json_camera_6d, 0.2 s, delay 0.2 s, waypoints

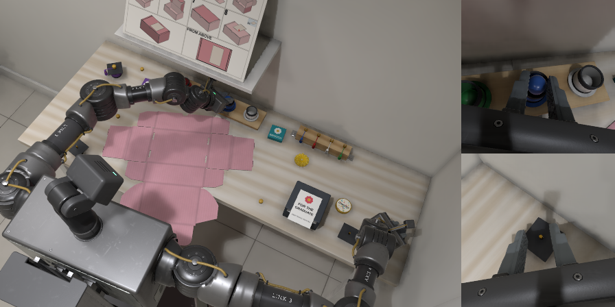R 534 244 1363, 66 7 75, 41 80 -43, 31. L -12 -206 1586, 54 -13 83, 68 65 -34, 24. Camera 2138, 3 -49 -87
{"right": {"position": [0.534, 0.244, 1.363], "rotation": [0.634, -0.591, -0.498, 0.407, 0.803, -0.434], "gripper": 0.031}, "left": {"position": [-0.012, -0.206, 1.586], "rotation": [0.493, -0.750, -0.441, 0.681, 0.648, -0.341], "gripper": 0.024}}

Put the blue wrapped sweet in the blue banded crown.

{"right": {"position": [0.534, 0.244, 1.363], "rotation": [0.634, -0.591, -0.499, 0.407, 0.804, -0.434], "gripper": 0.031}, "left": {"position": [-0.008, -0.206, 1.595], "rotation": [0.493, -0.750, -0.440, 0.682, 0.648, -0.340], "gripper": 0.020}}
